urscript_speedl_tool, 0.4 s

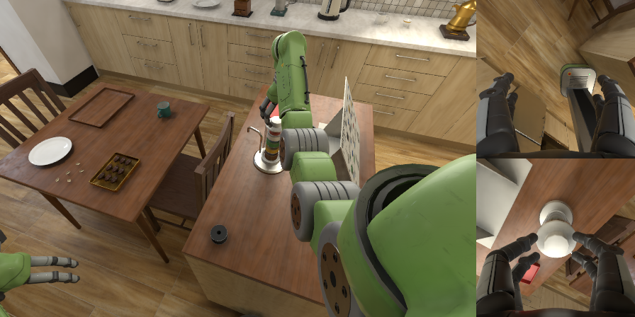R 141 554 651, 0 100 0, -94 0 -34, 54, tips 18 -35 146, 18 34 146, -18 35 147, -18 -36 146. L -451 592 115, 0 100 0, 88 0 47, 126, tips 18 74 147, 18 -74 147, -18 -74 147, -18 74 147. Base. Head -28 50. Camera 793, 0 77 64, 100 0 0

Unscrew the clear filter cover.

speedl(in_tool([0.001, 0.003, 0.001, 0.00, 0.01, 1.96]), a=5) # right
rq_move(146) # right
set_thumb([0.000, 0.000, 0.000]) # right
set_index([0.000, 0.000, 0.000]) # right
set_middle([0.000, 0.000, 0.000]) # right
set_ring([0.000, 0.000, 0.000]) # right
speedl(in_tool([0.000, 0.000, 0.000, 0.00, 0.00, 0.00]), a=5) # left
rq_move(0) # left
set_thumb([0.000, 0.000, 0.000]) # left
set_index([0.000, 0.000, 0.000]) # left
set_middle([0.000, 0.000, 0.000]) # left
set_ring([0.000, 0.000, 0.000]) # left
set_base([0.000, 0.000, 0.000])
set_head([0.00, 0.00])
